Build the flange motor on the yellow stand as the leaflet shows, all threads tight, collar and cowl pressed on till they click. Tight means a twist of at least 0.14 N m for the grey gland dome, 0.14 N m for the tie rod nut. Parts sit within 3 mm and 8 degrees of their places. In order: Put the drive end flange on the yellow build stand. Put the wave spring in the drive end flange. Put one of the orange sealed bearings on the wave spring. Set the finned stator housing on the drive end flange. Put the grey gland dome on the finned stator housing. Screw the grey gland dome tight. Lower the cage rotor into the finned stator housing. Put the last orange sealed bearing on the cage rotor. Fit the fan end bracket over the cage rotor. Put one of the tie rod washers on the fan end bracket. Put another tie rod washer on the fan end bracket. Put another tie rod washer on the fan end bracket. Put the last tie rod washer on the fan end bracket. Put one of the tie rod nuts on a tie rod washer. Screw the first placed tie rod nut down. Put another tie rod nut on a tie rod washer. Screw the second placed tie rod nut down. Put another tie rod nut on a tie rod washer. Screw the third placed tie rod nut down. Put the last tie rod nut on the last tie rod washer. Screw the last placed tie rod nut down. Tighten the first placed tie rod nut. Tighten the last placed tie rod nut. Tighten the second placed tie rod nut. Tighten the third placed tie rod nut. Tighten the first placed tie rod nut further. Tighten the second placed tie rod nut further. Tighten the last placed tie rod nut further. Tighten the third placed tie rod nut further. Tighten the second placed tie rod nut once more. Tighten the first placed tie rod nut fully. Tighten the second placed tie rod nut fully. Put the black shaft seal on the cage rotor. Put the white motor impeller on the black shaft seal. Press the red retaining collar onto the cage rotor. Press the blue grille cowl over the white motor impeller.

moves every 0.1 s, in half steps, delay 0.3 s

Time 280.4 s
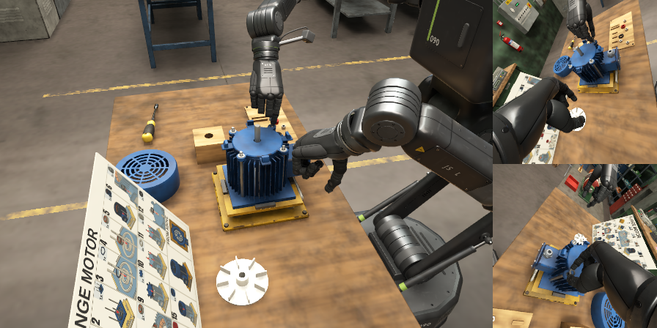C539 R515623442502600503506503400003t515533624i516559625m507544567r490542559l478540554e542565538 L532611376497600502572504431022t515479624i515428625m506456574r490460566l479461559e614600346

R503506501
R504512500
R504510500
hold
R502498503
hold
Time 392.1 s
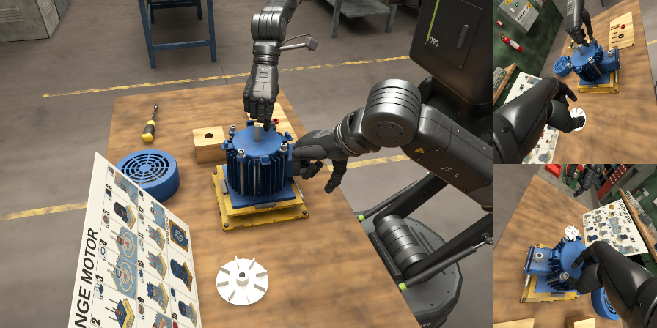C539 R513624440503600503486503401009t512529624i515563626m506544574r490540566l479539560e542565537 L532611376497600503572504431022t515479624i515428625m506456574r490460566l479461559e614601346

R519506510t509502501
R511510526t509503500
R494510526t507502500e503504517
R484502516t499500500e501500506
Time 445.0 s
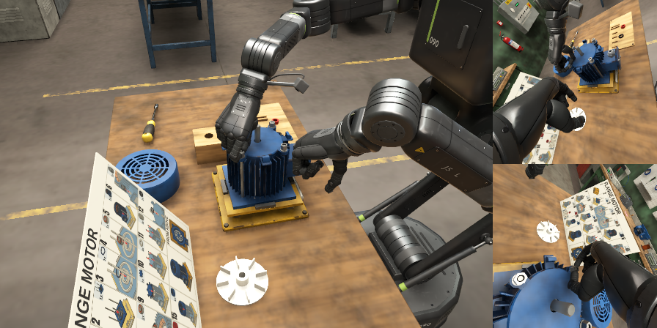C539 R495630413493600506461503408001t518536605i519560608m507544564r491541557l479541552e544579504 L532611376497600502572504431022t515479624i515428625m506456574r490460566l479461559e614601346

R503498505500504500500t501507496i501490495r500501499
R503498505500506500500
R503498505500508500500i502490495
R503498505500508500500
hold
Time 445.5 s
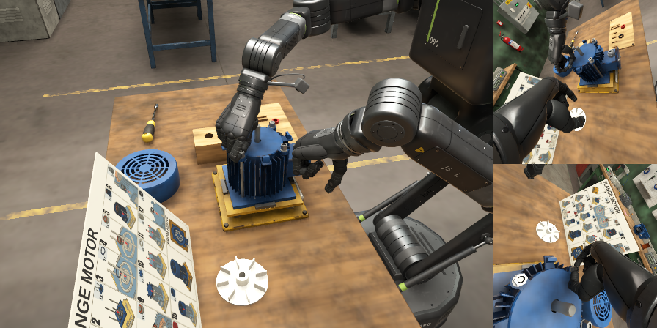C539 R495630413493600506459503409001t517536605i518560608m506545563r490543556l478542551e544579504 L532611376497600502572504431022t515479624i515428625m506456574r490460566l479461559e614601346

hold
hold
hold
R501498506500504500500t502510495i502488493
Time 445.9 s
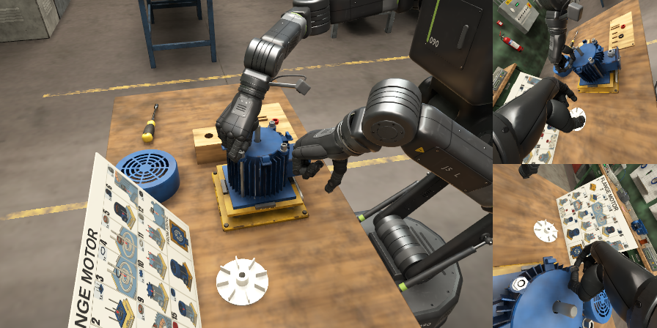C539 R495630413494600506456503410001t517536605i518560608m506545563r490543556l478542551e544579504 L532611376497600502572504431022t515479624i515428625m506456574r490460566l479461559e614601346

R501498506500506500500i502487493
R501500506500508500500
R501500506501506502500
hold
R500500504500502500500
hold
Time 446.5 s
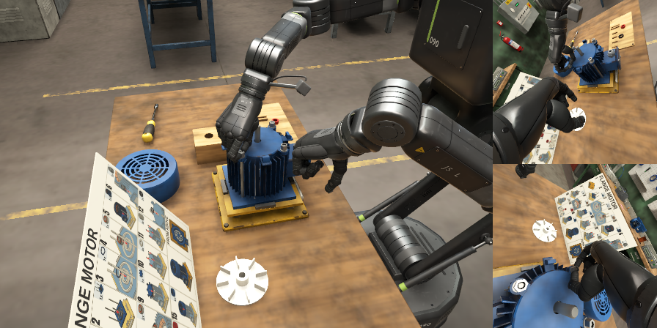C539 R495630413494600506453503412001t517537605i518560608m506545563r490543556l478542551e544579504 L532611376497600502572504431022t515479624i515428625m506456574r490460566l479461559e614601346

hold
hold
R501498506502506499500t503512494i503486492
R501498506502510499500
R503500505500510500500i503485491
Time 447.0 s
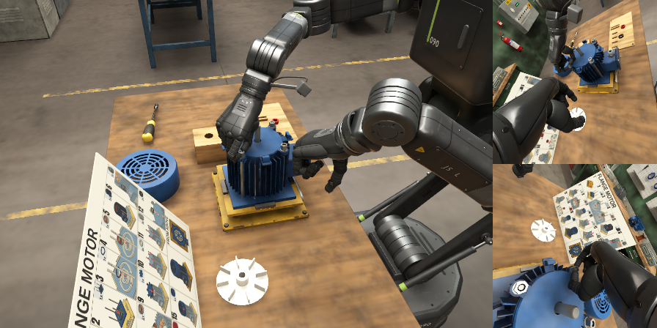C539 R495630413494600506452503412001t517536605i518560608m506545563r490543556l478542551e544579504 L532611376497600502572504431022t515479624i515428625m506456574r490460566l479461559e614601346

R503500505500510500500t503513493
hold
hold
hold
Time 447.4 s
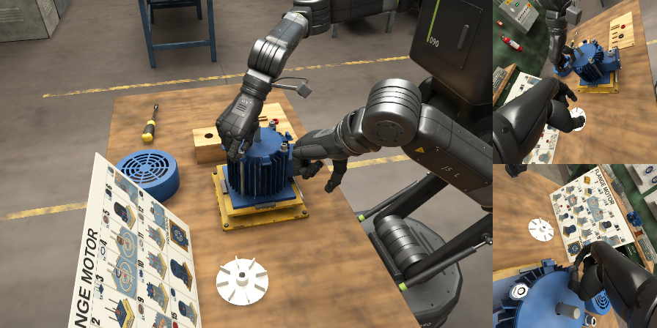C539 R494630414494600507446503416001t518537605i521560608m506545563r490543556l478542551e544579504 L532611376497600502572504431022t515479624i515428625m506456574r490460566l479461559e614601346

R504500502500504500500
R504500502500508500500
R504500502500510500500
R504502502500508500500
R504502502500506500500
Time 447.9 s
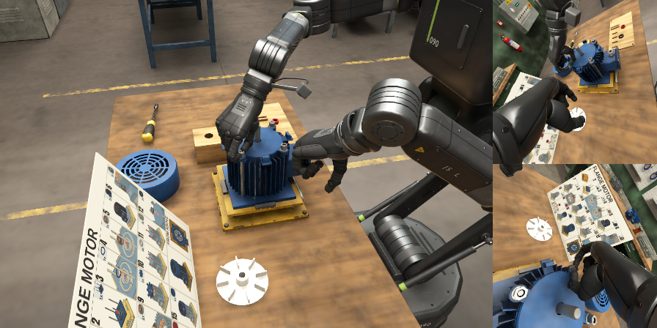C539 R494630414494600507445503417001t518537605i521560608m506545563r490543556l478542551e544579504 L532611376497600502572504431022t515479624i515428625m506456574r490460566l479461559e614601346

hold
hold
hold
R504502502502504499500
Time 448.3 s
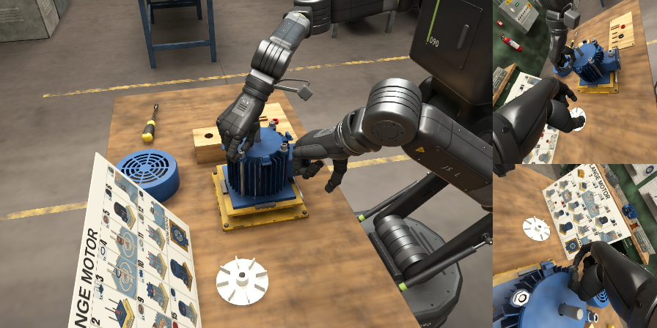C539 R494630414494600507440502420001t518537605i521560608m506545563r490543556l478542551e544578504 L532611376497600502572504431022t515479624i515428625m506456574r490460566l479461559e614601346

R504500502502508499500
R504500502502510499500
R502500503500510500500
hold
Rt505513493
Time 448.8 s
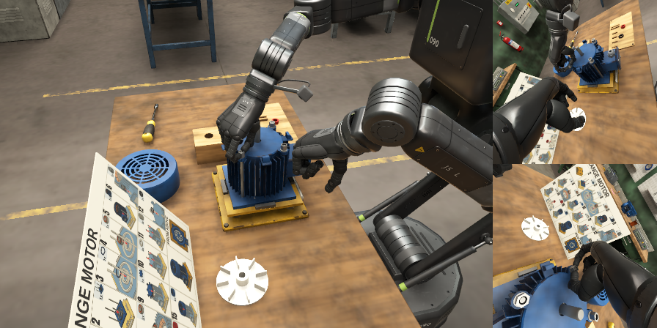C539 R494630414495600508438503422001t517537605i521560608m506545563r490543556l478542551e544578503 L532611376497600502572504431022t515479624i515428625m506456574r490460566l479461559e614601346

hold
hold
R504500502500504500500
R504500502500508500500
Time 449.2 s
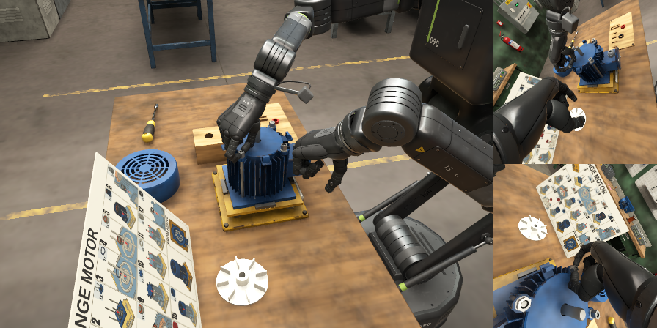C539 R494630414495600508435503424001t517536606i521560608m506545563r490543556l478542551e544578503 L532611376497600502572504431022t515479624i515428625m506456574r490460566l479461559e614601346

R503500501500512500500
R503500501500510500500
R503500501500506500500
hold
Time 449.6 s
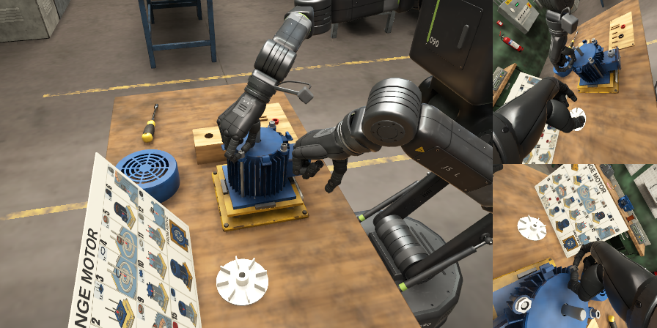C539 R494630414495600508432503427001t517536606i521560608m506545563r490543556l478542551e544578502 L532611376497600502572504431022t515479624i515428625m506456574r490460566l479461559e614601346

hold
R502500503500506500500
R502500503500510500500
R502500503500510500500t506514492
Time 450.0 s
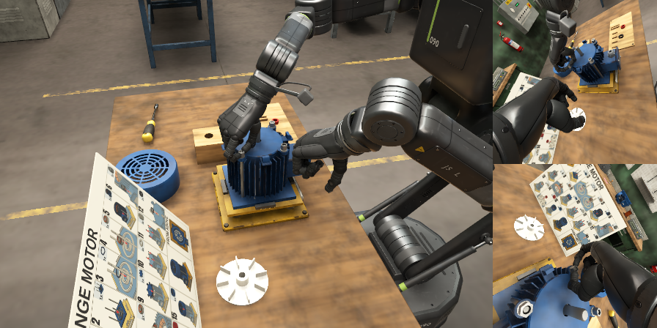C539 R494630414496600508430503429001t517536606i521560608m506545563r490543556l478542551e545578502 L532611376497600502572504431022t515479624i515428625m506456574r490460566l479461559e614601346

R501500502500510500500
hold
hold
hold
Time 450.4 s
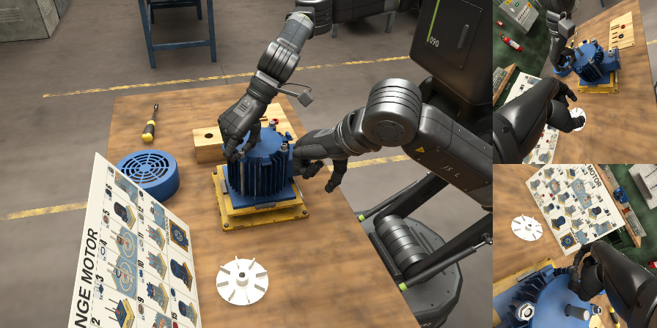C539 R494630414496600508426503433001t518536606i521560608m506545563r490543556l478542551e545578501 L532611376497600502572504431022t515479624i515428625m506456574r490460566l479461559e614601346

R503500501500506500500
R503500501500508500500
R503500501502510499500
R503500501502510499500
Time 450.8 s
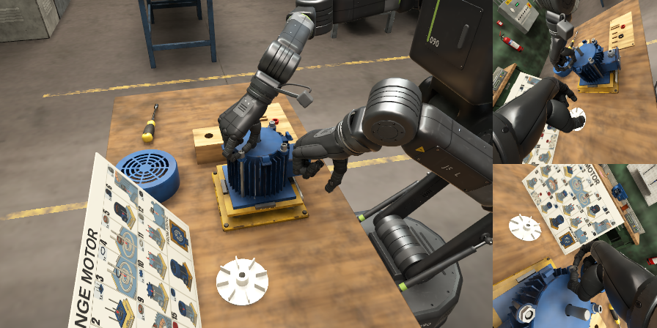C539 R494630414497600508425503434002t518536606i521560608m506545563r490543556l478542551e545578501 L532611376497600502572504431022t515479624i515428625m506456574r490460566l479461559e614601346

R503500501500508500500
hold
hold
hold
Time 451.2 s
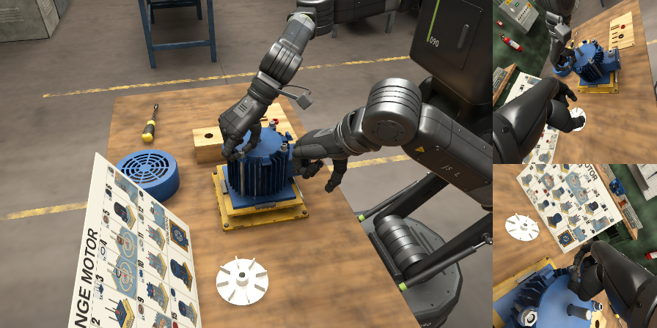C539 R494630414498600509421504439002t518536606i521560608m506545563r490543556l478542551e545578499 L532611376497600502572504431022t515479624i515428625m506456574r490460566l479461559e614601346

R503498501500496500500t505511494i499487493
R503496501500492500500t502504498i500496498
R503496501500492500500t500499500i501500500
R504496500500492500500t499498500i502502500
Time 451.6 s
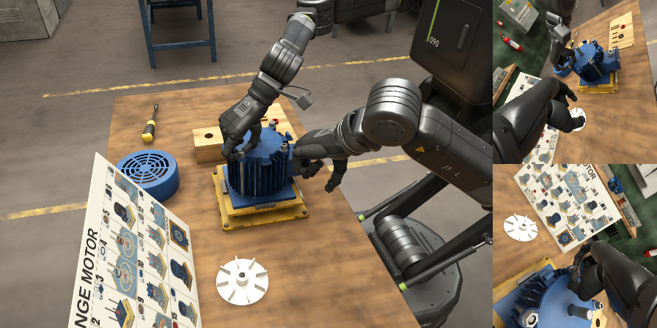C539 R494630414497600509420503440002t518536606i521560608m506545563r490543556l478542551e545578499 L532611376497600502572504431022t515479624i515428625m506456574r490460566l479461559e614601346

R504494500501492502500t499498501i500503500
R504492502501494502500t500497500i501503500
R502488503t500497500i501503500
R502488503t500497500i500502500m500499502r500499502l500499501e499488498
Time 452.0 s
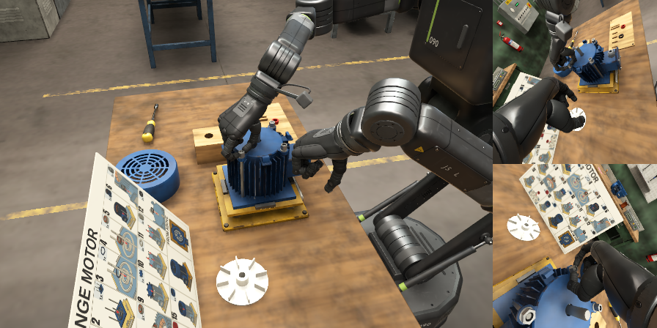C539 R494630414497600509424504435004t518534606i520561608m506545563r490543556l478542551e545578500 L532611376497600502572504431022t515479624i515428625m506456574r490460566l479461559e614601346

R501490502t500497500i498501500m500499506r500498504l501498503
Rm500498507l500498505
Ri498500500m500499507r500499506
Ri498500500m500500505
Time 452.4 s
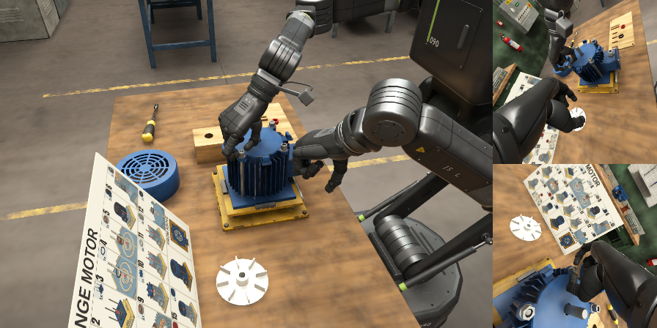C539 R495628414496600509425503433008t518531606i521564608m507544563r490543556l478542551e545577501 L532611376497600502572504431022t515479624i515428625m506456574r490460566l479461559e614601346

R502494503m500501504r500500504l500500502
R502476503r500500502
R503454505500498500500r500500502l500500502
R507444512500494500500r500500502
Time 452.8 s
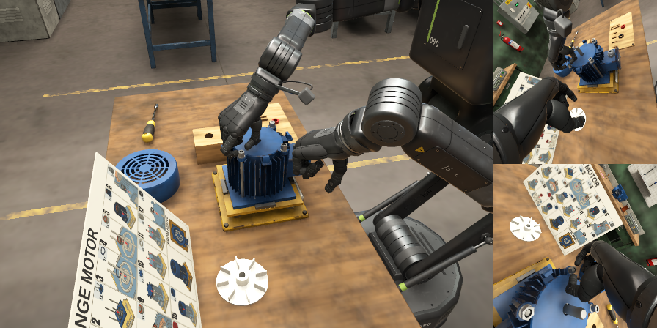C539 R495628414496600509425503434010t518529606i518565608m506543572r490541563l478540556e545576500 L532611376497600502572504431022t515479624i515428625m506456574r490460566l479461559e614601346

R512450521500486500500
R523468540499472498500l501500501
R534486554499460498500
R542496568500450500500e489510597
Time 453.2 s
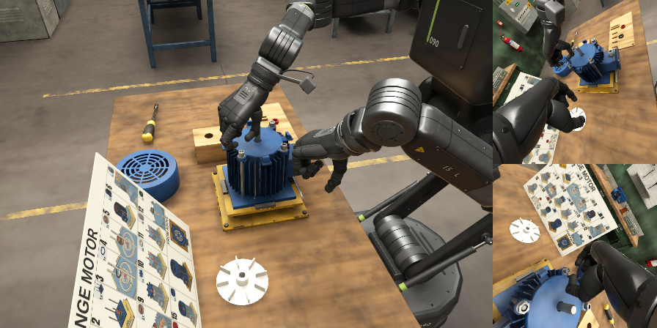C539 R495620415496599509427503431010t518529606i518565608m507544574r490541565l478540558e543572504 L532611376497600502572504431022t515479624i515428625m506456574r490460566l479461559e614601346

R547496574500442500500e495508604
R552498578499436498500
R552502578499438498500
R547506570499446498500
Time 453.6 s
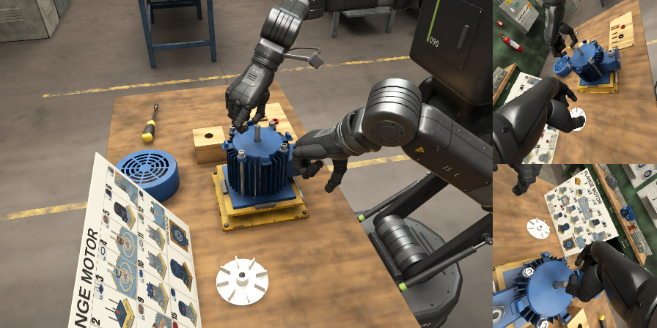C539 R502617426493599508450503413010t518529606i518565608m507544574r490541566l479540559e541573523 L532611377497600502572504431022t515479624i515428625m506456574r490460566l479461559e614601346

R538512554501456497500
R524526534501472497500
R513542518502486499500
R504546507500496500500
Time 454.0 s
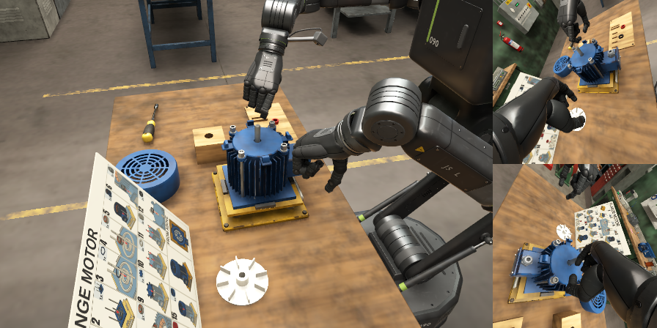C539 R512617440491600504488503401010t518529606i518565608m507544574r490541566l479540559e543577539 L532611377497600502572504431022t515479624i515428625m506456574r490460566l479461559e614601346

R502540503
R501522502
hold
hold
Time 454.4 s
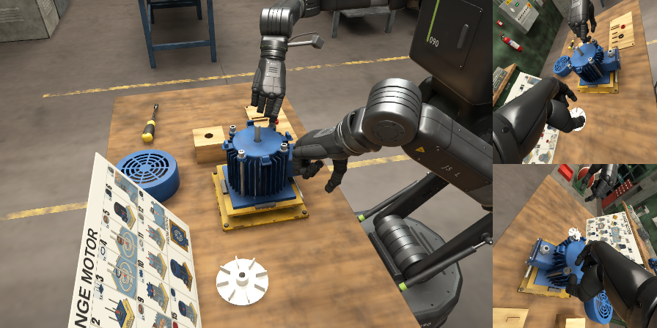C539 R514625443491600504498503400010t518529606i518565608m507544574r490541566l479540559e544581541 L532611376497600502572504431022t515479624i515428625m506456574r490460566l479461559e614601346

R502498503
hold
hold
hold
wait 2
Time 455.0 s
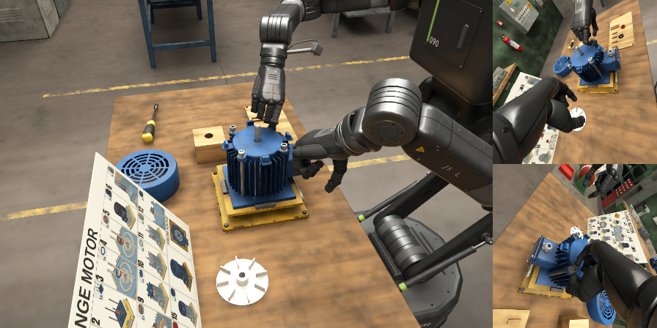C539 R514628443491600503498503400010t518529606i518565608m507544574r490541566l479540559e544583541 L532611376497600502572504431022t515479624i515428625m506456574r490460566l479461559e614601346

hold
hold
hold
R500498500
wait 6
R502506503500504500500
R504514502500510500500
R504512502500512500500
R503502501500510500500
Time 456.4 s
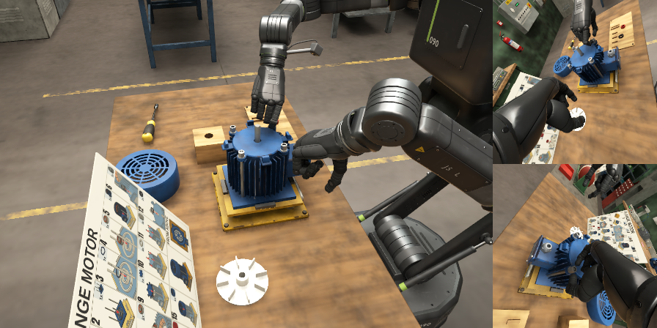C539 R514628443491600503498503400010t518529606i518565608m507544574r490541566l479540559e544583541 L532611376497600502572504431022t515479624i515428625m506456574r490460566l479461559e614601346

Re499490503
hold
hold
hold
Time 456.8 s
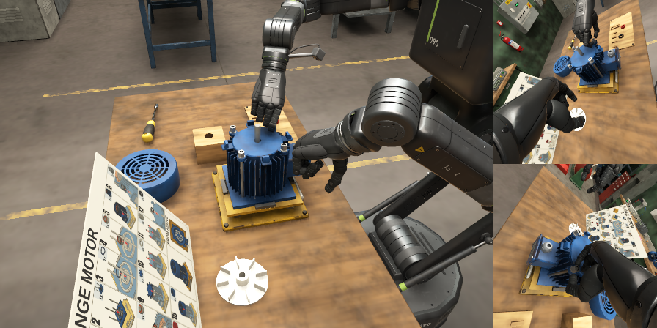C539 R514630443492600504491503400010t518529606i518565608m507544574r490541566l479540559e544583541 L532611376497600502572504431022t515479624i515428625m506456574r490460566l479461559e614601346

hold
R503498501500502500500t500505500i501495500
hold
R503498501500502500500t500501500i500499500
Rt500501499i500499499m500500499r500500499l500500499
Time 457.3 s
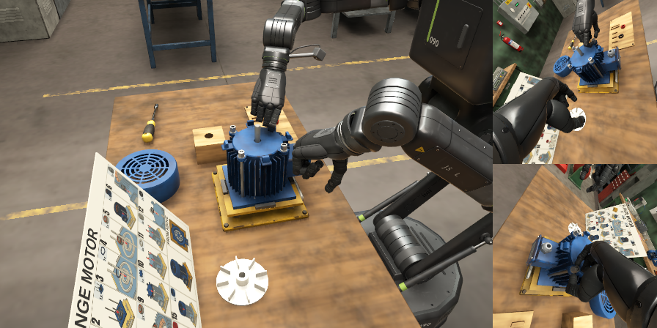C539 R514630443492600504490503401009t518530606i518564608m507544574r490541566l479540559e544582541 L532611376497600502572504431022t515479624i515428625m506456574r490460566l479461559e614601346

Rt500502499i500497498m500500497r500500497l500500497
Rt500504498i501496498
Ri501496499m500500497r500500497
Rt500503499m500500497r500500497l501501498
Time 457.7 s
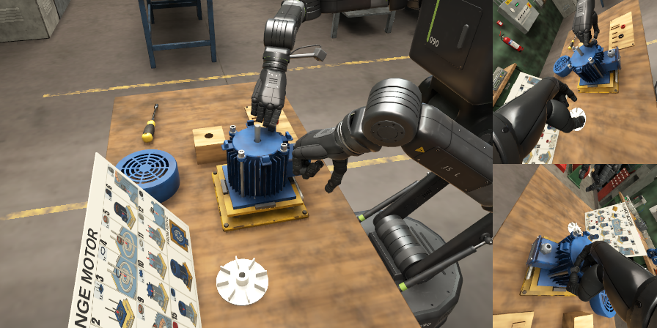C539 R514630443492600505489504401005t518533606i518562608m507544573r490541565l479540559e544582541 L532611376497600502572504431022t515479624i515428625m506456574r490460566l479461559e614601346

R502496503t500503499i500495498m500500497l501501498
R502496503498504501500t500504499i500494497m500500497r500500497l501501498
R501498502498506501500i501494497m500500497r500500497l500500498
R502498503500508500500t500505498i501493497m500500497l500500498
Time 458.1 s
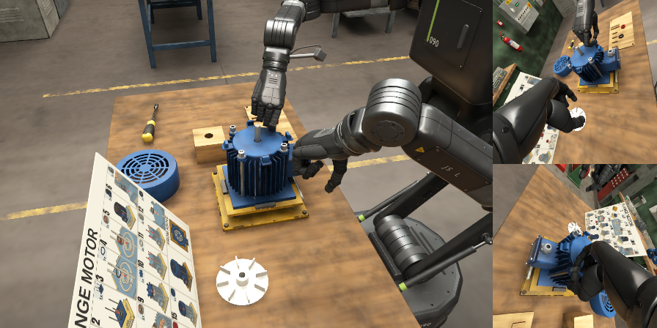C539 R514630443492600505489504401001t518536605i518560607m507544569r490541561l479540555e544582541 L532611376497600502572504431022t515479624i515428625m506456574r490460566l479461559e614601346

R500498504500508500500m500500497r500501497l500500498
Rm500500497l500501498
R500498504t501505498m500501498
Rr499501499
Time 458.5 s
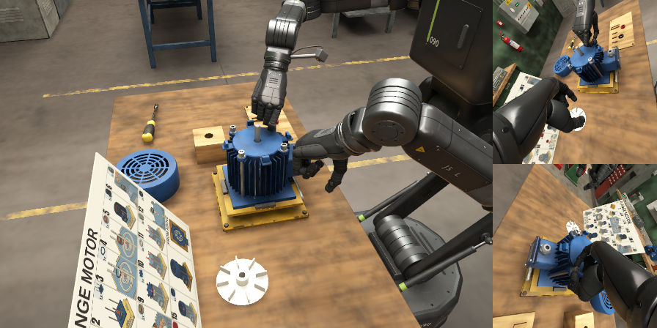C539 R514630443492600505485503401001t518536605i518560608m507544566r490541559l479541553e544582541 L532611376497600502572504431022t515479624i515428625m506456574r490460566l479461559e614601346

hold
Rt501506497i502492496r500501499
R500498504500504500500t501508496i502490495r500501499
R500498504500506500500
R500498504500506500500t501509496
R500498504500506500500
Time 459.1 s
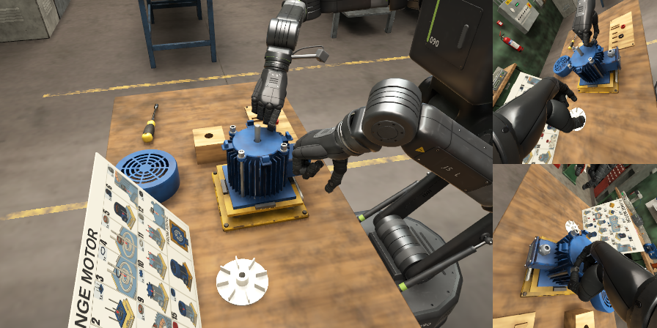C539 R514630443492600504483503401001t518536605i519560608m507545563r490542556l478542551e544582541 L532611376497600502572504431022t515479624i515428625m506456574r490460566l479461559e614601346

R500498504500506500500
hold
hold
R500498504500502500500t502510495i502488494
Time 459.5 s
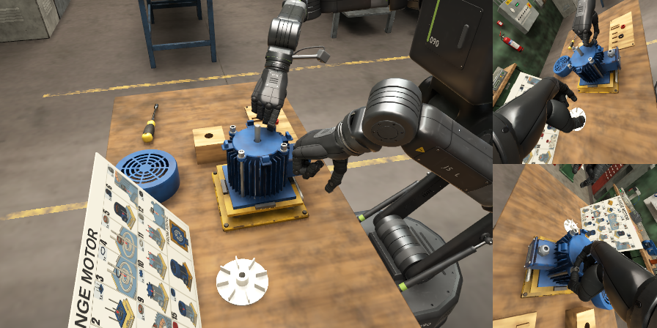C539 R514630443492600505480503402001t517536606i518560608m507545563r490543556l478542551e544582542 L532611376497600502572504431022t515479624i515428625m506456574r490460566l479461559e614601346

R500500504500506500500t502511494i502487493
R500500504500508500500
R500500504500508500500
Rt503512494
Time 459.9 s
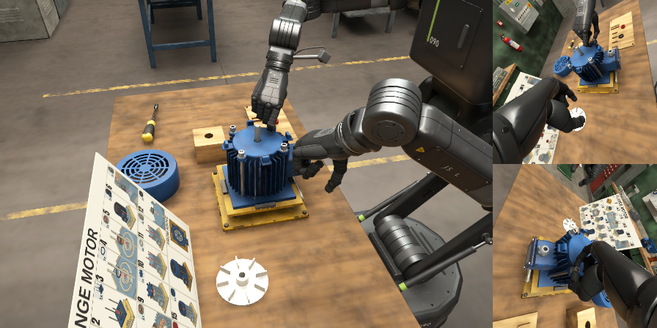C539 R514630443492600505477503403001t517536606i519560608m507545563r490543556l478542551e544582542 L532611376497600502572504431022t515479624i515428625m506456574r490460566l479461559e614601346

hold
hold
R499500505500512500500t503513493i503485492
R499500505500524500500t503514492i503485491
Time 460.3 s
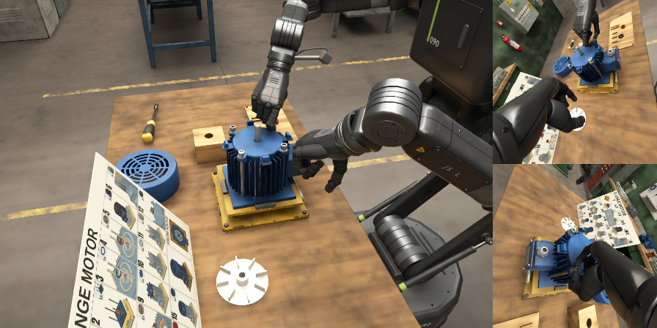C539 R514630443492600505474503404001t517536606i518560608m507545563r490543556l478542551e544582541 L532611376497600502572504431022t515479624i515428625m506456574r490460566l479461559e614601346

R499500505501528502500
R500500504503528501500
R500500504502528499500
R500500504500530500500
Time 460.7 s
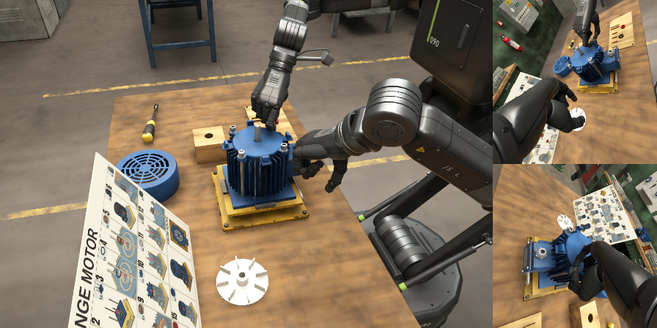C539 R514630443493600505464502407001t517536606i520560608m507545563r490543556l478542551e544582541 L532611376497600502572504431022t515479624i515428625m506456574r490460566l479461559e614601346

R500500504500530500500
R500500504500528500500
R501500506502528499500t506515491
R500500507502530499500
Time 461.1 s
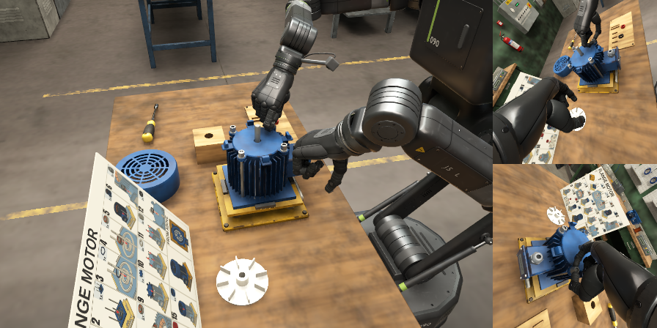C539 R514630443494600507445503417002t515536606i521560608m507545563r490543556l478542551e544583539 L532611376497600502572504431022t515479624i515428625m506456574r490460566l479461559e614601346

R500500507502530499500
R500500507500530500500e497496483
R498500508500530500500
R498500508502528499500
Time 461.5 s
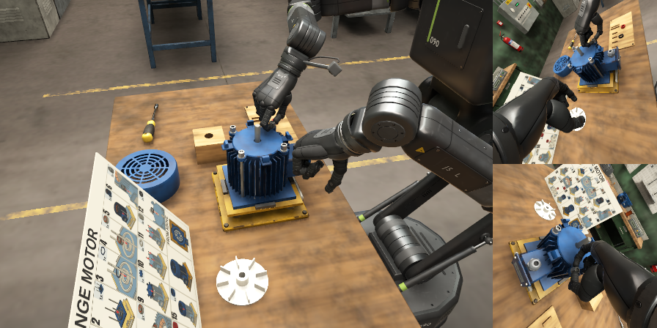C539 R514630443496600508430503429002t517535606i521560608m507545563r490543556l478542551e543584536 L532611376497600503572504431022t515479624i515428625m506456574r490460566l479461559e614601346

R497500511502528499500
R497500511500530500500
R497500511500530500500
R497500511502530499500
